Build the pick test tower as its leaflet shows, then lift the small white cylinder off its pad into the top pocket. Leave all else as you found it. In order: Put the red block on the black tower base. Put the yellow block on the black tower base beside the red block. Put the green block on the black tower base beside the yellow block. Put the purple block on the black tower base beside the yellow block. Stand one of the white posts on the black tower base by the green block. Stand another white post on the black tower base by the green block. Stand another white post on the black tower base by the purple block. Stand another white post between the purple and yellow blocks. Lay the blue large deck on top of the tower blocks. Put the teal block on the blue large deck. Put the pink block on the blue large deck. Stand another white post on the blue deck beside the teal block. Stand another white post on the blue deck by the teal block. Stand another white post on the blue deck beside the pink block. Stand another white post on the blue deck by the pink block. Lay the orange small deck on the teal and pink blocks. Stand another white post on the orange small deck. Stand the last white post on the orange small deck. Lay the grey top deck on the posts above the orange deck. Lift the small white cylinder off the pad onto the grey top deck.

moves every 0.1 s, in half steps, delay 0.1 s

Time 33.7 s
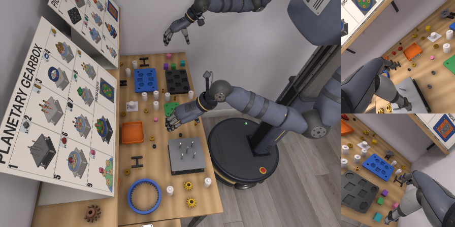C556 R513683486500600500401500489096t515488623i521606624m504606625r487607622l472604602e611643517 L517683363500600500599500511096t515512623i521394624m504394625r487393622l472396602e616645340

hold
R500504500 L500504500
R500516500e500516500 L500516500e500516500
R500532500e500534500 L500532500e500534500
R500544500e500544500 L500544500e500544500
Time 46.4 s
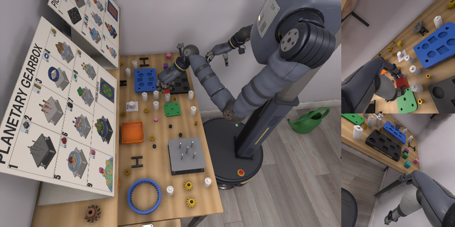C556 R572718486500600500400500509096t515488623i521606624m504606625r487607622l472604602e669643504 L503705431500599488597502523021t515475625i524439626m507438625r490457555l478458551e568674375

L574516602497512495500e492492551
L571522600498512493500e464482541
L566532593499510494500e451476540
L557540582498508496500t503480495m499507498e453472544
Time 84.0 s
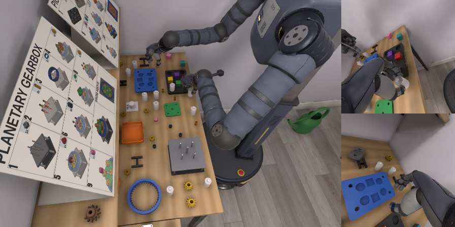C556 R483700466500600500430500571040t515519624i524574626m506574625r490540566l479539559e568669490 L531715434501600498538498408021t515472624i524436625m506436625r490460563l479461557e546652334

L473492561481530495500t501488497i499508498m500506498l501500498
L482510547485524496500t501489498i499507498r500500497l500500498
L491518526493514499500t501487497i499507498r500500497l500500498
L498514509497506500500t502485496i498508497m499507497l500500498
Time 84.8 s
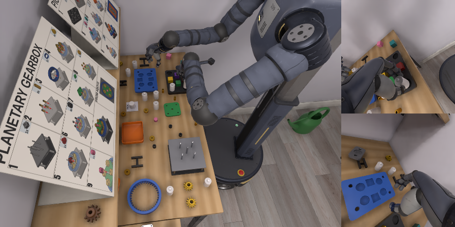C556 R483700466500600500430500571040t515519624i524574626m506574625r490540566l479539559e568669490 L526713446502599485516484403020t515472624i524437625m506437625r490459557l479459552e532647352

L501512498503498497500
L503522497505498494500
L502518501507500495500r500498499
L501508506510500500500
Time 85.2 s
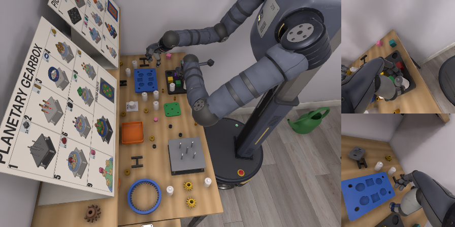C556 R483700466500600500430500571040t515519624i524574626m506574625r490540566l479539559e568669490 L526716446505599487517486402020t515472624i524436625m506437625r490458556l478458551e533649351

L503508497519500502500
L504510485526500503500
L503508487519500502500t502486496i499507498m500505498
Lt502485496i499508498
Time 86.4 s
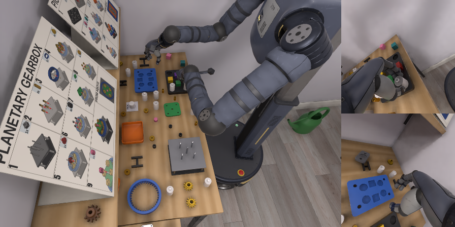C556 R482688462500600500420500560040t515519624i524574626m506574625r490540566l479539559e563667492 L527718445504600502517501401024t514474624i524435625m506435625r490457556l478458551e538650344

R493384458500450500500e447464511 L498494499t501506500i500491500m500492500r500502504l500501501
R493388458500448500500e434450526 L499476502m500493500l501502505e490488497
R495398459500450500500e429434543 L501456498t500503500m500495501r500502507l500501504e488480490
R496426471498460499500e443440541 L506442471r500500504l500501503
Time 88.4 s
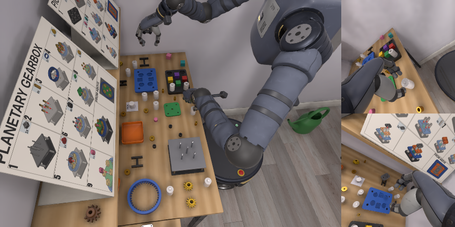C556 R480656449500600500400500510040t515519624i524574626m506574625r490540566l479539559e545650502 L533714407500600500517500401031t515476624i524431625m506430625r490460566l478461560e552635312

L500534500t500497500i500505500m500505500
L500526500t500496500i500505500m500505500
L503514500t500496500i500503500m500505500
Lt500501500i500500499m500505500
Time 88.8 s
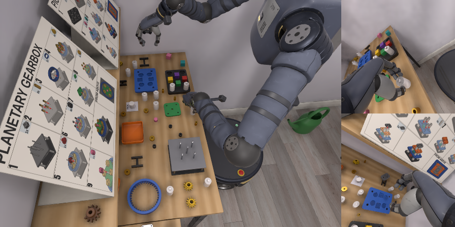C556 R480656449500600500400500510040t515519624i524574626m506574625r490540566l479539559e545650502 L533720407500600500517500401023t515474624i524435626m506436626r490460566l478461560e552637313

Lt500496499i500503499m500502499
L500498500t501489497i499506498m500504497r500499498l501499498
L500480500t501483496i499508498m500505497r500500497
L500458510t501487497i499506499m500504498r500500497l501499497
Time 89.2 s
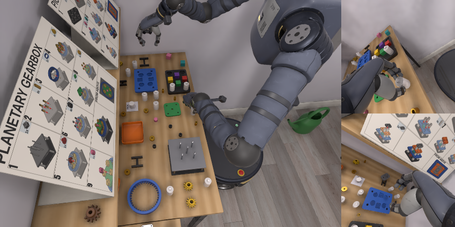C556 R480656449500600500400500510040t515519624i524574626m506574625r490540566l479539559e545650502 L534720407500600500517500401021t515473624i524437625m506438625r490460565l479461559e552637313

L498442537497500500500m500505498r500500497
L495436566496500499500i499507498r500500497l500500498e458506538
L488440591494500498500t501488497r500500497l500500498
L479450607493500499500t501487497r500500497l500500498
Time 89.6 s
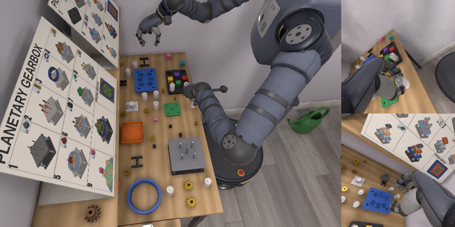C556 R480656449500600500400500510040t515519624i524574626m506574625r490540566l479539559e545650502 L533709414500600499517499401020t515472624i524437626m506438625r490460562l479460556e548637316

L476454615493500499500m500506498l500499498
L473456615493500499500t502486496i498507498r500499497l500499498
L473472618493500499500l500499498
L477496623493500499500i498508498l500499498
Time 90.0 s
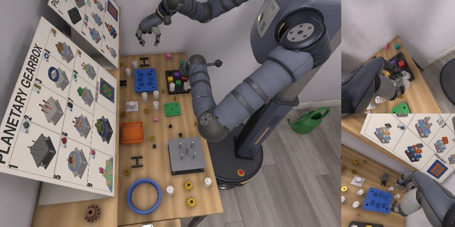C556 R480656449500600500400500510040t515519624i524574626m506574625r490540566l479539559e545650502 L528698441501600492517492402020t515472624i524437625m506438625r490459558l478459553e531643345

L479520620493500499500t502485496m500507497r499499499l500499498e470512631
L483538613494500501500t502484495i499510497
L486550602494500501500r500499499
L490558588494500501500r500499499
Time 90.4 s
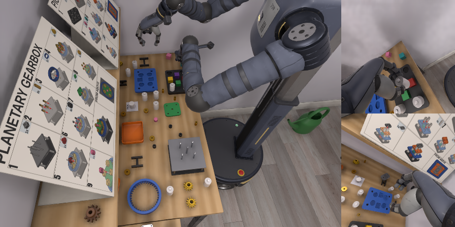C556 R480656449500600500400500510040t515519624i524574626m506574625r490540566l479539559e545650502 L524702463502599487517487402020t515472624i524437626m507438625r490458557l478458551e527645366

L496552559i498509497
L500542531
L500526510
hold
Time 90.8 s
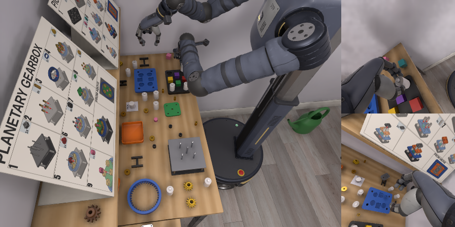C556 R480656449500600500400500510040t515519624i524574626m506574625r490540566l479539559e545650502 L523713477503599484517484403020t515472624i524437625m507438625r490458556l478458551e530648382

hold
hold
L499510502501500498500
L496518502503500497500
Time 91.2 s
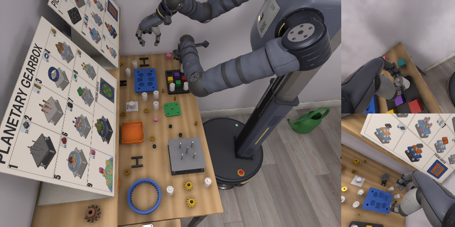C556 R480656449500600500400500510040t515519624i524574626m506574625r490540566l479539559e545650502 L523714477502599485517485403020t515472624i524437625m507438625r490458556l478458551e531649383

L497516503505500497500
L500510503508500499500
L502508494519500502500
L504510485526500503500
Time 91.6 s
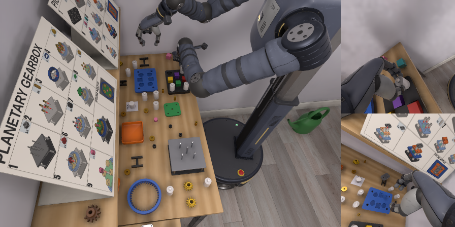C556 R480656449500600500400500510040t515519624i524574626m506574625r490540566l479539559e545650502 L522717478504599488516488402020t515472624i524437625m507438625r490458556l478458551e532650382

L503508487519500502500
L502506494507500501500
hold
hold
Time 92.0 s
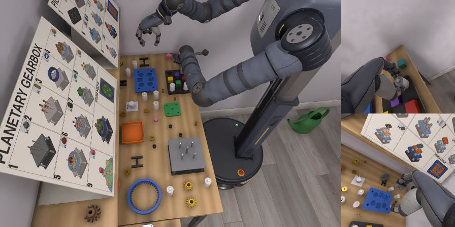C556 R480656449500600500400500510040t515519624i524574626m506574625r490540566l479539559e545650502 L522718476502600501516501401020t515473624i524438625m507438625r490458556l478458551e534653375

L500500500500500500500
hold
hold
hold
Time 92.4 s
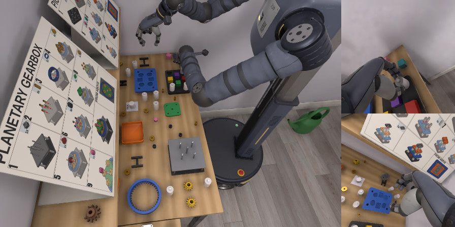C556 R480656449500600500400500510040t515519624i524574626m506574625r490540566l479539559e545650502 L522718476502600501516501401020t515473624i524438625m507438625r490458556l478458551e534653375

L500500500
hold
hold
hold
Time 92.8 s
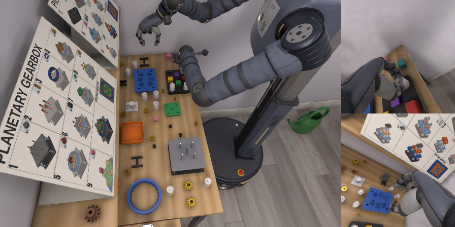C556 R480656449500600500400500510040t515519624i524574626m506574625r490540566l479539559e545650502 L522718476502600501516501401020t515473624i524438625m507438625r490458556l478458551e534653375

Lt503484496m499505499r500499500
R501498498 Lt501492498i499504499m500503499
R504498498e497492510 Lt500501500i500499500m501500500r500501500
Lt500502500i500498500m501498500r500501500
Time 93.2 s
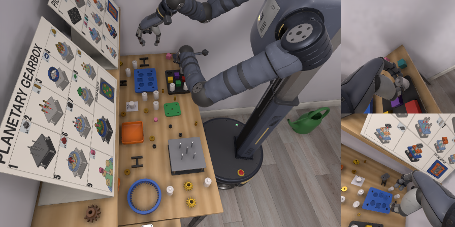C556 R480655449500600500400500510040t515519624i524574626m506574625r490540566l479539559e545650502 L522718476502600501516501401020t515473624i524437625m506438625r490457556l478458551e534653375

Lt500503500i500497500m500497500
Lt500503500i500496500m500496500
L500494500t500507500i500491500m500490500r500501502l500501502
L503480500t500505500m500491500r500501504l500501503
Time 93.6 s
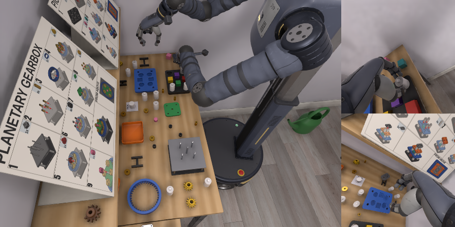C556 R481655449500600500400500510040t515519624i524574626m506574625r490540566l479539559e545649503 L522718476502600501516501401031t515478624i524431625m507432625r490458556l478458551e534653375

L500462497500498500500m499494500l501502506
L485446480500490500500i500498500r500501506l500501504
L469438459500480500500l500500503
L449454433499468502500r500500504l500500502
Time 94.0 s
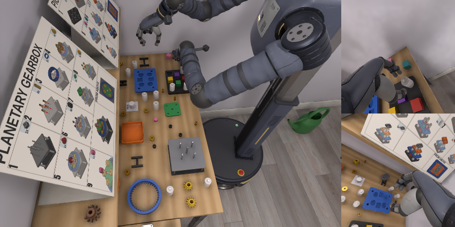C556 R481655449500600500400500510040t515519624i524574626m506574625r490540566l479539559e545649503 L520709474502600501521501402040t515481624i524426625m506426625r490460562l478460556e532651372

L435478416499460502500r500500502
L429494410500456500500r500500502
L427502412500454500500l501500501
L427508412497454500500e516500446
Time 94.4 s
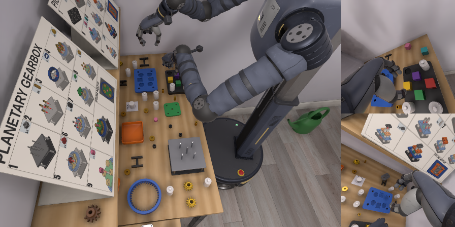C556 R481655449500600500400500510040t515519624i524574626m506574625r490540566l479539559e545649503 L504704454501600502553501415040t515481624i524426625m506426625r490460566l478460558e535651354

L430516412497456500500e515500453
L433524417499458502500l500501501e518504463
L441532426499462502500
L458534447499472502500
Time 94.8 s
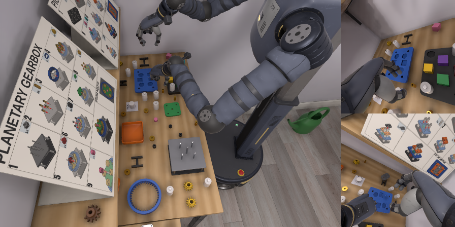C556 R481655449500600500400500510040t515519624i524574626m506574625r490540566l479539559e545649503 L490709436500600501577500436040t515481624i524426625m506426625r490460566l479461559e538652345

L476532470497484500500
L490520487
hold
hold
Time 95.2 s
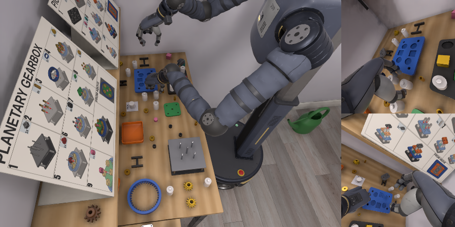C556 R481655449500600500400500510040t515519624i524574626m506574625r490540566l479539559e545649503 L486713432500600500581500442040t515481624i524426625m506426625r490460566l479461560e540653345

hold
hold
L500520500t500496500i500504500m500504500
L500538500i500505500m500505500
L500538500t500496500i500505500m500505500
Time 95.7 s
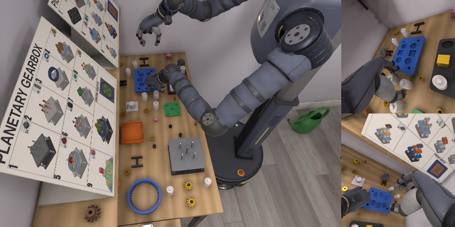C556 R481655449500600500400500510040t515519624i524574626m506574625r490540566l479539559e545649503 L486715432500600500581500442039t515480624i524427625m506427625r490460566l479461560e540653345

L498524499502500501500t500497500i500505500m500505500
L497512497t500497500i500505500m500505500
Lt500497500i500505500m500505500
Lt500497500i500505500m500505500
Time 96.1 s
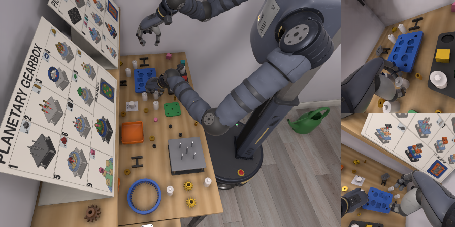C556 R481655449500600500400500510040t515519624i524574626m506574625r490540566l479539559e545649503 L486721431500600500581500442026t515475624i524434625m506435625r490460566l479461560e542655347

Lt500497500i500505500m500505500
Lt500501500i500501500m500505500
L502496501t500496499i499502499m500501499
L503480503t501488497i499504498m500503497r500500498l500499498
